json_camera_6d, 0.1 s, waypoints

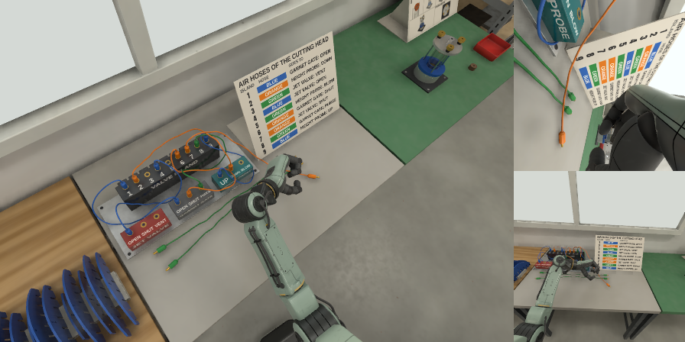R 133 18 962, 78 14 61, -13 -92 38, 12, tips 22 34 129, 23 78 131, 8 52 90, -13 48 79. Base. Camera 948, 7 -47 -88
{"arm": {"position": [0.133, 0.018, 0.962], "rotation": [-0.614, 0.371, 0.697, -0.126, -0.917, 0.378], "gripper": 0.012, "thumb": [0.022, 0.034, 0.129], "index": [0.023, 0.078, 0.131], "middle": [0.008, 0.052, 0.090], "ring": [-0.013, 0.048, 0.079]}, "base": [0.000, 0.000, 0.000]}

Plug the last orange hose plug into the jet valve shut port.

{"arm": {"position": [0.184, -0.001, 1.011], "rotation": [-0.623, 0.350, 0.700, -0.090, -0.921, 0.380], "gripper": 0.011, "thumb": [0.022, 0.035, 0.130], "index": [0.023, 0.078, 0.131], "middle": [0.008, 0.052, 0.090], "ring": [-0.013, 0.048, 0.079]}, "base": [0.000, 0.000, 0.000]}
